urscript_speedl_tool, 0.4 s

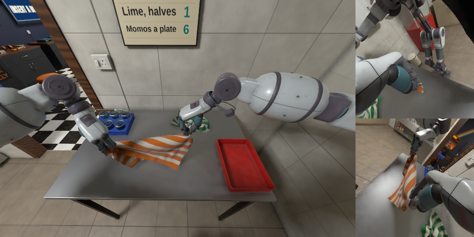R 53 420 364, 0 100 0, -100 0 9, 0, tips 23 54 151, 34 68 154, 5 65 153. L -297 421 272, 1 100 0, -83 1 56, 0, tips 19 -46 154, 30 -62 155, 5 -60 154. Base. Head 0 43. Camera 1502, 0 68 73, 100 0 0

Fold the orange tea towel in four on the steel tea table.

speedl(in_tool([-0.136, 0.042, 0.132, 0.00, 0.00, -0.15]), a=5) # right
rq_move(255) # right
set_thumb([0.000, 0.000, 0.000]) # right
set_index([0.000, 0.000, 0.000]) # right
set_middle([0.000, 0.000, 0.000]) # right
speedl(in_tool([-0.098, 0.102, 0.132, 0.01, 0.00, -0.07]), a=5) # left
rq_move(255) # left
set_thumb([0.000, 0.000, 0.000]) # left
set_index([0.000, 0.000, 0.000]) # left
set_middle([0.000, 0.000, 0.000]) # left
set_base([0.000, 0.000, 0.000])
set_head([0.00, 0.00])
